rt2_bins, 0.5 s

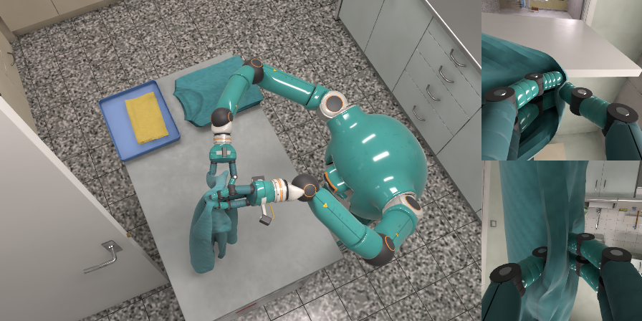R 574 -75 403, 38 87 -32, -92 34 -17, 0, tips 0 -6 146, 12 5 147, -12 4 147. L 643 58 749, 95 -26 17, -16 5 98, 0, tips 0 4 142, 12 -7 145, -12 -8 145. Base. Camera 731 415 1794, -16 -37 -92, -90 43 -1

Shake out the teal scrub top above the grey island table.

0 135 91 149 84 101 111 255 128 128 128 128 128 128 128 128 128 126 153 124 131 145 136 255 128 128 128 128 128 128 128 128 128 128 128 128
